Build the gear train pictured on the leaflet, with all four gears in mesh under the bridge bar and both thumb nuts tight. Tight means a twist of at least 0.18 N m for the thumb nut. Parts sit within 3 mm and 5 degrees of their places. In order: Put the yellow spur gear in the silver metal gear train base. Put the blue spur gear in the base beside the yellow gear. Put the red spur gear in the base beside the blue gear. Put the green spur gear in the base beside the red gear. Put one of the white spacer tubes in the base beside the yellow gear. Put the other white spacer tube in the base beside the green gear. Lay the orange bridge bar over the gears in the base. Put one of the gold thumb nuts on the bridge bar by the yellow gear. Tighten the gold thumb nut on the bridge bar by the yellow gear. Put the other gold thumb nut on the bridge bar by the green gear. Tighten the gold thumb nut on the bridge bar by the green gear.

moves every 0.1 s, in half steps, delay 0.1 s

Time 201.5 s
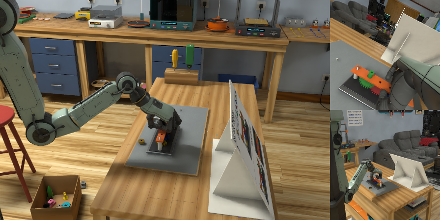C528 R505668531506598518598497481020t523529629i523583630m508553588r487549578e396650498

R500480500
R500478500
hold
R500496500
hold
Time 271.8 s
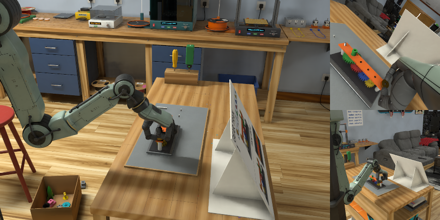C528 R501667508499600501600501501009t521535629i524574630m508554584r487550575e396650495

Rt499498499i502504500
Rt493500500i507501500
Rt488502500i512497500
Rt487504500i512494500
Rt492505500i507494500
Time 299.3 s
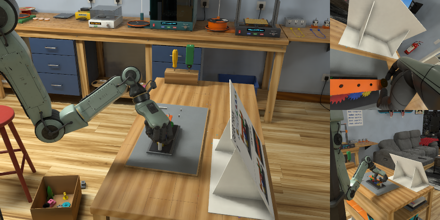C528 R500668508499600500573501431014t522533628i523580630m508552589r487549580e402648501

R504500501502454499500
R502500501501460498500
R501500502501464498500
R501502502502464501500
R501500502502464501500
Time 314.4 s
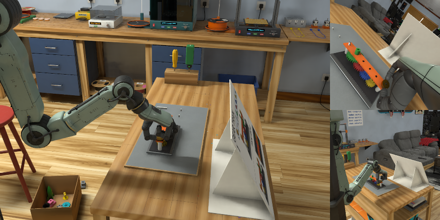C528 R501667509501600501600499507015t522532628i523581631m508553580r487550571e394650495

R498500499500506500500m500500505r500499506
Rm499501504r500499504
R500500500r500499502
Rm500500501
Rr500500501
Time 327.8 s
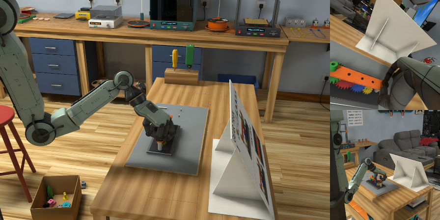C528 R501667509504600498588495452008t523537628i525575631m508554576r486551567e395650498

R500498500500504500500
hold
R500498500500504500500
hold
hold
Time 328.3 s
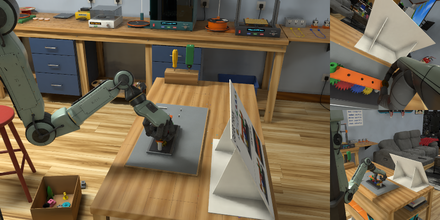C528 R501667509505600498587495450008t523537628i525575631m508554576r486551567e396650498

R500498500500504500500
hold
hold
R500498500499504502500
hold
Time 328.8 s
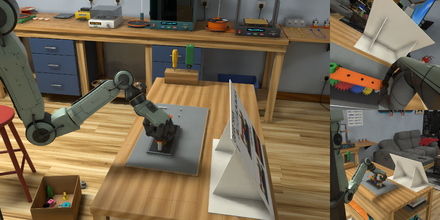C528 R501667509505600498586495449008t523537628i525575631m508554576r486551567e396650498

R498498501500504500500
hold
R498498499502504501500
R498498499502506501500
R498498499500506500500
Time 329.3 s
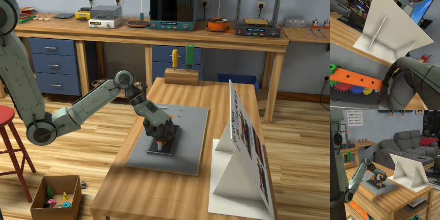C528 R501667509504600499585496447008t523537628i525575631m508554576r486551567e396649498

R498498499500506500500
R498498499500508500500
R498498499499508502500
R498498501499506502500
R499498502500504500500
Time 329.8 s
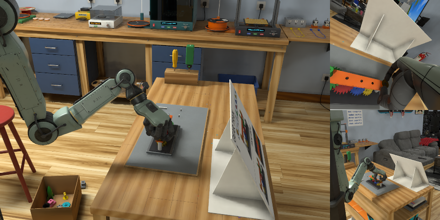C528 R501667509504600498582496443008t523537628i525575631m508554576r486551567e397649499

R500498500500504500500
R500498500500504500500
hold
R500498500500504500500
R500500500500500500500
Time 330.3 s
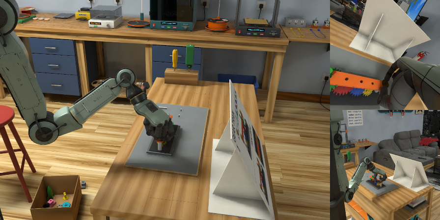C528 R501667509504600498581495441008t523537628i525575631m508554576r486551567e398649499

hold
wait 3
Rt503508497i501492497
Rt501500500i500499500
Rt500499500i500501500
hold
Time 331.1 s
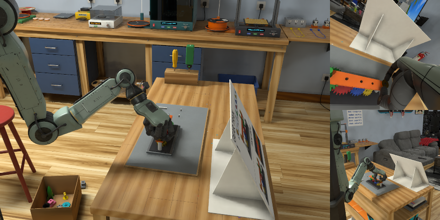C528 R501667509504600498581495442009t523537629i525575631m508554576r486551567e397649499

Rt501499500i500501500
hold
Rt501494502i499505500m500500501r500500501
Rt500492500i498508499m500499506r500498505
Rt499493500m500498509r500499506
Rt499498499i499503500m500498509r501499506
Ri499500500m500500507r501499506
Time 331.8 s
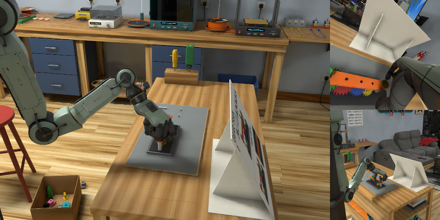C528 R501667509504600498581495442021t523528629i523584630m508553582r486550572e398649499

Rt499502500r500499505
Ri500499500r500499504
Rm500500501
R500496500
R500488500
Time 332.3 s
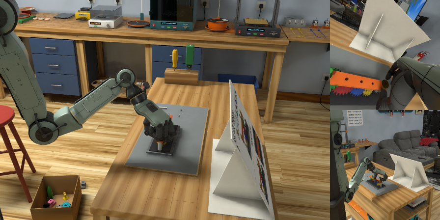C528 R501667509504600498581495442020t522529629i523584630m508553589r487548579e398649499

R500480500
R502474501
R502478501
hold
hold
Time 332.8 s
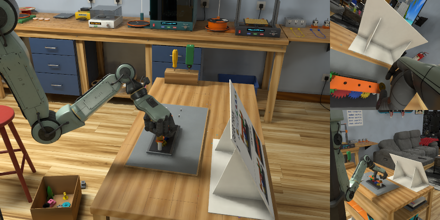C528 R501662509504600498581495442019t522529629i523583630m508552589r487548579e400649500

hold
R494492513502494501500
R486484525501490502500
R481482538501488502500
R479484550503486503500
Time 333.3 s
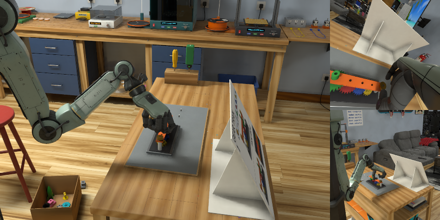C528 R499659512503600498584496446019t522529629i523583630m508552589r487548579e400649501

R480490561501486502500
R483498566501490502500
R484504568502492501500
R489508568500492500500
R489512568500492500500
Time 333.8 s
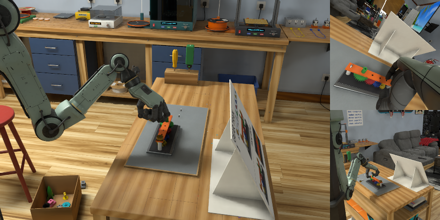C528 R494658530502600499589498455019t522529629i523583630m508552589r487548579e400648504

R486514569502492501500
R486512569502492501500
R486510569502492501500
R487510567502492501500
R489510566502492501500
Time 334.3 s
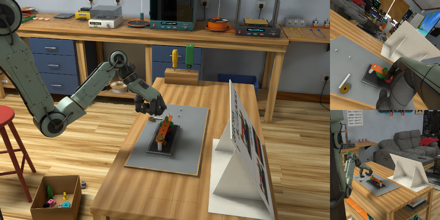C528 R490662549502600500592498462019t522529629i523583630m508552589r487548579e401648509

R494516563500492500500
R500524558500494500500
R505532554502494501500
R507538548502494501500
R506542537
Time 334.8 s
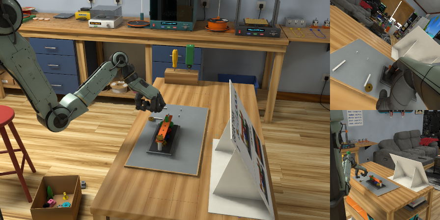C528 R490668566502600500595498468019t522529629i523583630m508552589r487548579e402646515

R505544526
R502536513
R501526504
R499514502
hold
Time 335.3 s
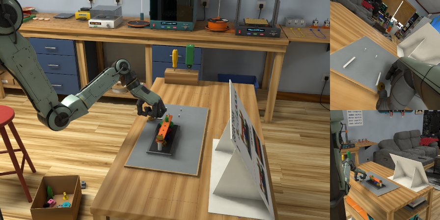C528 R491678571502600500595498468019t522529629i523583630m508552589r487548579e403646516

R500500500500498500500
hold
hold
hold
R499500502502498501500
R498502506502496499500
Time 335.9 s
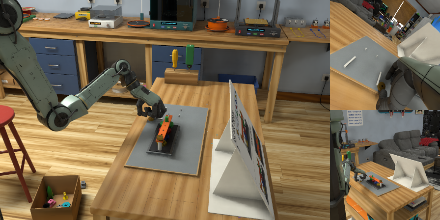C528 R491678571502600500595498469019t522529629i523583630m508552589r487548579e402646516

R498506506
R499508504
R501510502
R501510502
R502508501
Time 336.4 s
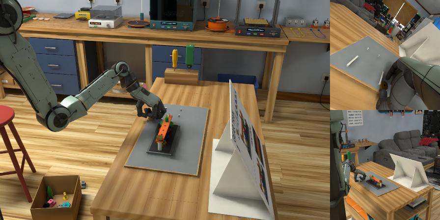C528 R491680572503600501596498471019t522529629i523583630m508552589r487548579e402646516

R502508501
R500506500
R500504500
hold
hold
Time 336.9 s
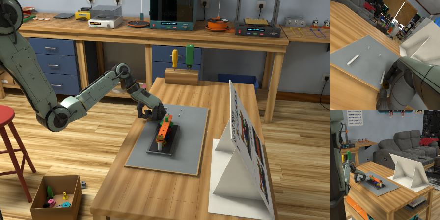C528 R491682573503600501596498471019t522529629i523583630m508552589r487548579e402646515

hold
R498500499
R498502499
R498502499
R498502499
R499502498
R501502498
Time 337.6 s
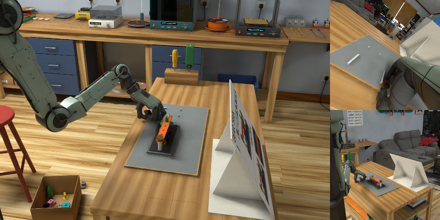C528 R491682572503600501596498471019t522529629i523583630m508552589r487548579e401646515

R500502500
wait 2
Rt500501500i500498500
Rt500504500i500495500
Rt500504500
Rt500504500i500495500
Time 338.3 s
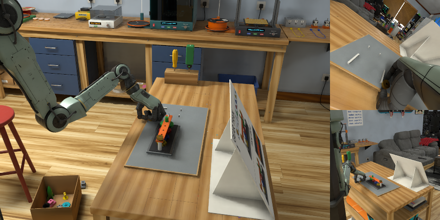C528 R491683572503600501596498471018t522530629i523582630m508552589r487548579e401646515

Ri500495500
Rt500502500i501495500
Rt500502500i500499500
Rt500500499i500499499
Rt501502498i501497498m500500498r500500498
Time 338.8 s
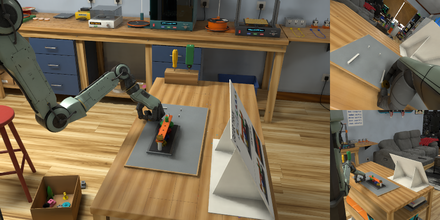C528 R491683572503600501596498471010t522535629i524576631m508552589r487548579e401646515

Rt501504497i501494497m500500496r500500496
Ri501495498
Rt500505498i501494498m500500496r500500496
Rt500504499m500500496r500500497
Rm500500496r500500497
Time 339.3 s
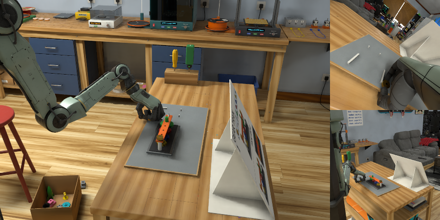C528 R491683572503600501596498471008t523536628i524575630m508553585r487548575e401646515

Rm500500496r500501497
hold
Rm500500496r500501497
hold
Rm500501497r500501498
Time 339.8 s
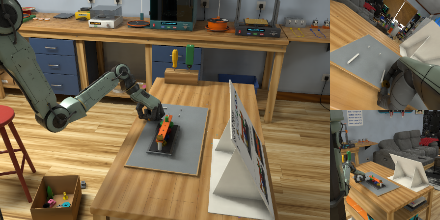C528 R491683572503600501596498471008t523536628i524574630m508553579r487550570e401646515

hold
R500494500m500501499r500502498
R500490500
R500484500
R500480500
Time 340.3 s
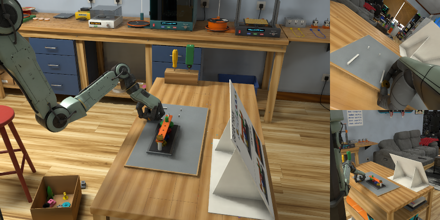C528 R491682572503600501596498471009t523536628i524574630m508554576r487552567e401646515

R500478500500498500500
R500474500
R502466501498496501500
R502460501498494501500
R504458501500494500500
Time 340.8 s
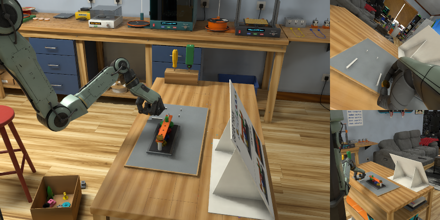C528 R491675572502600500596498473009t523536628i524574630m508554576r487552567e403646516

R504460499500494500500
R508462494500494500500
R514464489500492500500
R522470483500490500500
R525474478500488500500
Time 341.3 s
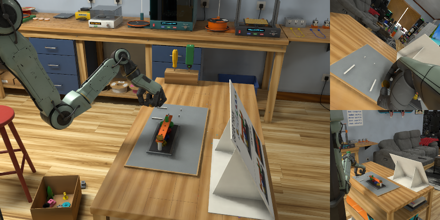C528 R493664571502600501598498479009t523536628i524574630m508554576r487552567e405645518

R526478474500488500500
R529478473500488500500
R529486473500488500500
R529494473500488500500
R531500472500488500500
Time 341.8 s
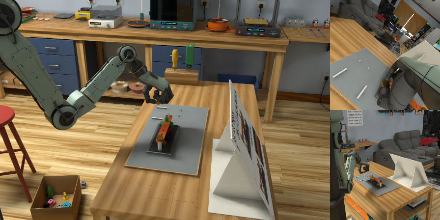C528 R500658564502600501600498491009t523536628i524574630m508554576r487552567e409644516

R534504470501488498500
R531506472501488498500
R526508474500490500500
R523510480499490502500
R517514486499492502500
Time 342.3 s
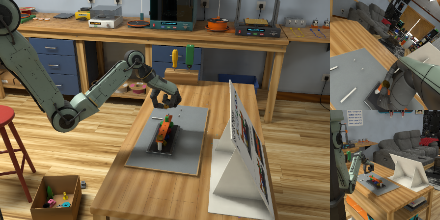C528 R508659557502600501600498502009t523536628i524574630m508554576r487552567e412644512

R510514493499494502500
R502514499499496502500
R500508500
hold
R500500500
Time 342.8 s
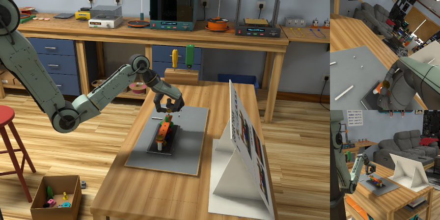C528 R511663555500600501600500508009t523536628i524574630m508554576r487552567e413644511

hold
hold
R498502499
R496506499499500498500
hold
R500502500
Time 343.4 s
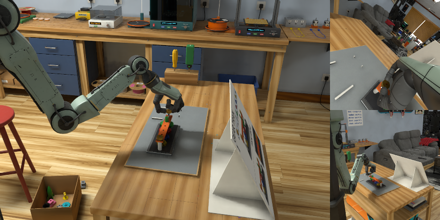C528 R510664555501600500600499508009t523536628i524574630m508554576r487552567e412645510

hold
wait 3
R501500498
R501502498
hold
R500502500
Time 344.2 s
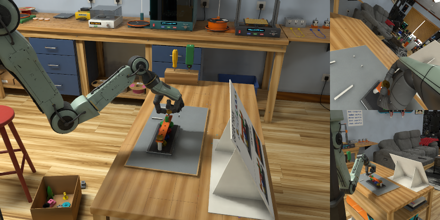C528 R511664554501600500600499508009t523536628i524574630m508554576r487552567e412645510

R500502500
R500504500
hold
R500502500
R500502500
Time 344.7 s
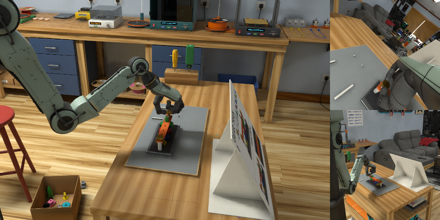C528 R511665554501600500600499508009t523536628i524574630m508554576r487552567e412645510

R499504502
hold
R500502500
hold
R501502498
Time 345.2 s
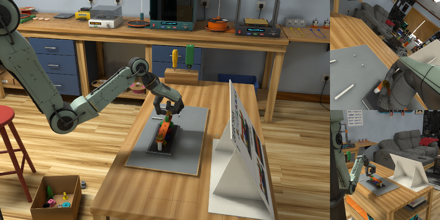C528 R511665555501600500600499508009t523536628i524574630m508554576r487552567e411645510

hold
R498502499
hold
R501502498
hold
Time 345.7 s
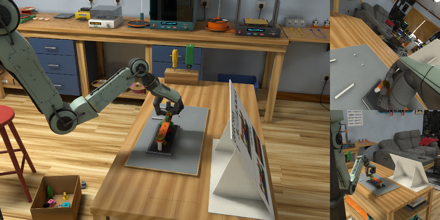C528 R510666554501600500600499508009t523536628i524574630m508554576r487552567e411645510

R500502500
hold
R501498498
hold
hold
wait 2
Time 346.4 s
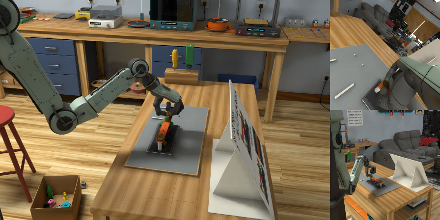C528 R510666554501600500600499508009t523536629i524574630m508554576r487552567e411645510

Rt501505498i501495498m500500501
Rt500501499i500501499m500500502r500499502
Rt500498500i500505500m500500503r500499503
Rt497498500i503504500m500500503r500499503
Rt491499500i508501500m500500503r500500502
R500500500t487502500i512497500r500500502
Rt487504500i511495500m500500502r500500502
Rt493504500i505494500
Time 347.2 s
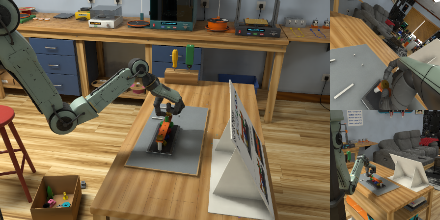C528 R511666554501600500600499508013t517534629i530578630m508554580r487551571e411645510

Rt500506499i500493499m500500502r500500501
Rt505507498i496493498r500500501
Rt505507499i495493498
Rt505504499i496495498
Rt506503499i496496498r500500501
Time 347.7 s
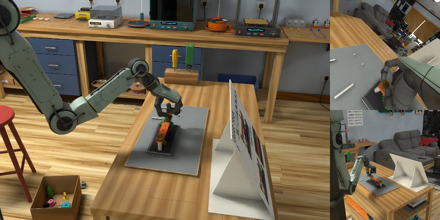C528 R511666554501600500600499508002t510541628i536570630m508554583r487551573e411645510

Rt507502499i495497498m500500501
Rt507502498i494497497
Rt508503498i494497497
Rt509504498i494496498
Rt509504498i495495498
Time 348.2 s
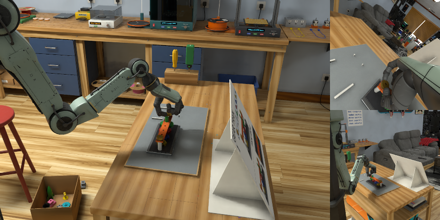C528 R511666554501600500600499508006t515538629i531573630m508554583r487551574e411645510

Rt508504498
Ri499495498
Rt503499499i499502499
Rt502497499i499505499
Rt500497500
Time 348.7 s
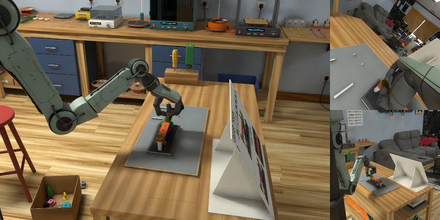C528 R510666554501600500600499508009t524536629i524574631m508554584r487551574e411645510

Rt494499500i505502500
R500500500t487501500i511498500
Rt485503500i514495500
Rt489504500i509494500
Rt496506500i502494500
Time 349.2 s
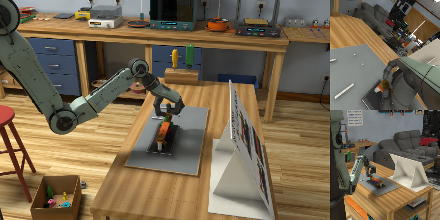C528 R510666554501600500600499508011t513535628i535577630m508554584r487551574e411645510

Rt503507499i497493499
Rt505508499i495492498
Rt505505499i496495498
Rt505503499
Rt506502499i496497498
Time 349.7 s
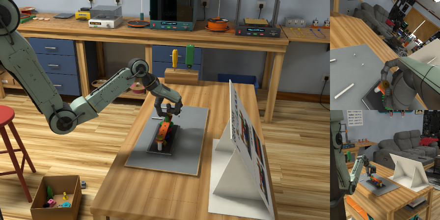C528 R510666554501600500600499508001t510541629i536570630m508554584r487551574e411645510

Rt507502498i495497497
Rt508502498i494497497
Rt509503498i494497498
Rt509504498i494496498
Rt508504498i495495498
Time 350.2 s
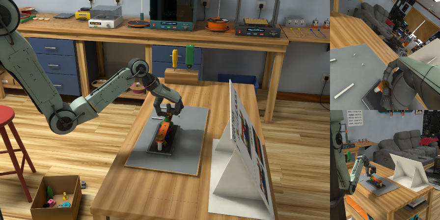C528 R510666554501600500600499508006t516538629i530573630m508554584r487551574e411645510

Rt507505498
Rt503499499i499501499
Rt502498499i499504499
Rt501497499i499504499
Rt497498500i503503500
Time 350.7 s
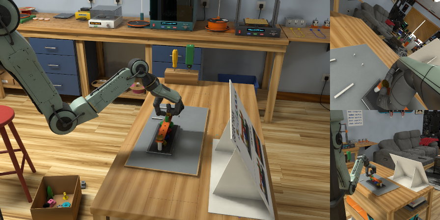C528 R510666554501600500600499508011t524535629i523576630m508554584r487551574e411645510

Rt490500500i509500500
Rt485503500i513496500
Rt486504500i511494500
Rt493505500i505494500
Rt501506500i500493499
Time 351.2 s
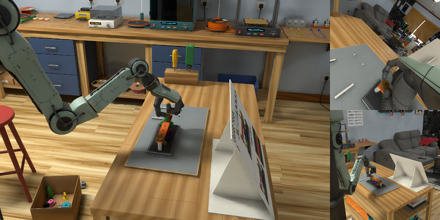C528 R510666554501600500600499508009t510536628i537575630m508554584r487551574e411645510

Rt505508499i496493498
Rt506506499i496494498
Rt505504499
Rt506503499i496497498
Rt507502498i495497498
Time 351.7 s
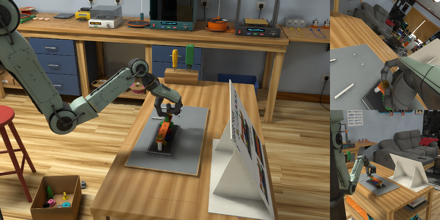C528 R510666554501600500600499508001t511541629i536570630m508554584r487551574e411645510

Rt508502498i494497498
Rt509502498i494497498
Rt509503498i494497498
Rt508504498i494496498
Rt507505498
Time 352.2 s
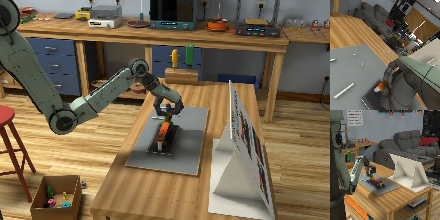C528 R510666554501600500600499508007t519537629i528574631m508554584r487551574e411645510

Rt504499499i498500499
Rt503498499i499503499
Rt502498499i499504499
Rt499498500i501503500
Rt493499500i507501500
